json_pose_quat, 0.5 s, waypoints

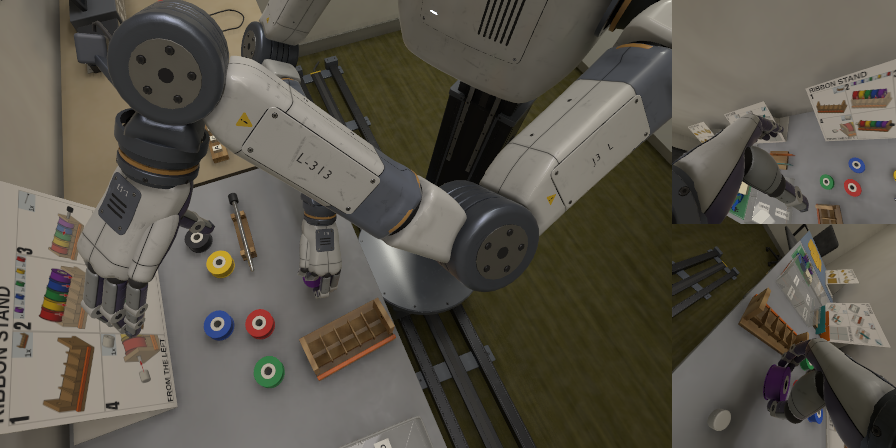R 437 -48 67, 25 -19 -95, 59 81 0, 50, tips 15 13 124, 24 78 125, 6 78 126, -10 41 57, -22 42 52. L 621 -65 437, 0 0 -100, -100 0 0, 96, tips 15 12 123, 21 -106 124, 4 -106 125, -13 -107 122, -28 -104 102. Base. Camera 614 187 814, -34 -33 -88, -65 76 -4
{"right": {"position": [0.437, -0.048, 0.067], "rotation": [0.151, 0.303, 0.939, -0.051], "gripper": 0.050, "thumb": [0.015, 0.013, 0.124], "index": [0.024, 0.078, 0.125], "middle": [0.006, 0.078, 0.126], "ring": [-0.010, 0.041, 0.057], "little": [-0.022, 0.042, 0.052]}, "left": {"position": [0.621, -0.065, 0.437], "rotation": [0.000, -0.707, 0.707, 0.000], "gripper": 0.096, "thumb": [0.015, 0.012, 0.123], "index": [0.021, -0.106, 0.124], "middle": [0.004, -0.106, 0.125], "ring": [-0.013, -0.107, 0.122], "little": [-0.028, -0.104, 0.102]}, "base": [0.000, 0.000, 0.000]}

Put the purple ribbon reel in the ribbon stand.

{"right": {"position": [0.439, 0.000, 0.083], "rotation": [-0.031, 0.269, 0.963, 0.005], "gripper": 0.035, "thumb": [0.016, 0.028, 0.123], "index": [0.023, 0.070, 0.124], "middle": [0.006, 0.070, 0.123], "ring": [-0.010, 0.042, 0.057], "little": [-0.021, 0.042, 0.052]}, "left": {"position": [0.622, -0.065, 0.437]}}
